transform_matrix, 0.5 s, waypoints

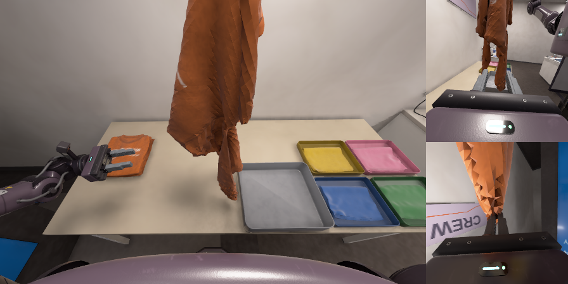R 457 -50 925, 54 77 -34, -82 57 0, 5. L 410 262 431, 15 -99 5, -99 -16 -1, 40. Base. Head 0 50. Camera 131 -18 845, 64 1 -77, 0 -100 -1
right matrix: -0.190 -0.823 0.535 0.457 -0.279 0.568 0.774 -0.050 -0.941 -0.003 -0.338 0.925; gripper: 0.005
left matrix: -0.012 -0.988 0.155 0.410 0.044 -0.155 -0.987 0.262 0.999 -0.005 0.046 0.431; gripper: 0.040
base: 0.000 0.000 0.000
head: 0.001 0.874

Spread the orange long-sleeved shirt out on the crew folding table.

right matrix: -0.188 -0.824 0.535 0.457 -0.286 0.567 0.772 -0.035 -0.940 -0.008 -0.342 0.927; gripper: 0.004
left matrix: -0.012 -0.988 0.156 0.412 0.052 -0.157 -0.986 0.273 0.999 -0.003 0.054 0.428
base: 0.000 0.099 0.001
